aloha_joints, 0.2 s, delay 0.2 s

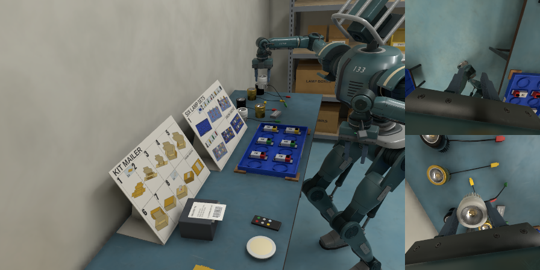R joints 81 110 -75 105 -86 95 -58, 263 -570 967, 0 0 -100, -81 59 -1, 58. L joints 75 85 -62 132 -82 100 92, 310 335 973, 0 0 -100, 70 -71 0, 39. Torso joints 351. Base. Camera 968 1135 1605, -16 -87 -47, -97 23 -10
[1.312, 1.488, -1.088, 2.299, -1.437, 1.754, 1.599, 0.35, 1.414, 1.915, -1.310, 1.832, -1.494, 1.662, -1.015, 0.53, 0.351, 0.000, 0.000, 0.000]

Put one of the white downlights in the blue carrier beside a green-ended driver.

[1.310, 1.489, -1.089, 2.300, -1.438, 1.751, 1.598, 0.35, 1.388, 2.018, -1.096, 1.954, -1.378, 1.825, -0.961, 0.49, 0.352, 0.000, 0.000, 0.000]
